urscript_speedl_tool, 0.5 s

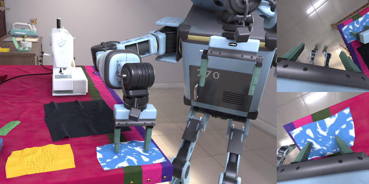R 7 352 613, -1 100 0, -98 -1 -21, 75. L 237 150 596, 0 100 0, -90 0 44, 110. Camera 375, 2 29 96, 100 -7 0

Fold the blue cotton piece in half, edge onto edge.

speedl(in_tool([0.000, 0.000, 0.025, 0.02, 0.00, -0.02]), a=5) # right
rq_move(81) # right
speedl(in_tool([0.000, 0.000, 0.000, 0.00, 0.00, 0.00]), a=5) # left
rq_move(0) # left
